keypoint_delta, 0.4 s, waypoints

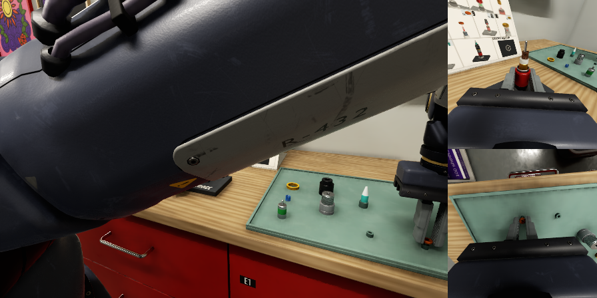R 334 256 321, 0 100 0, -91 0 41, 13. L -63 228 605, 92 9 39, 39 0 -92, 29. Base. Camera 288, -1 29 96, 100 3 0

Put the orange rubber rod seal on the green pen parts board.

R500504501496500500504500496 L500501500489498527511498474 B500501500
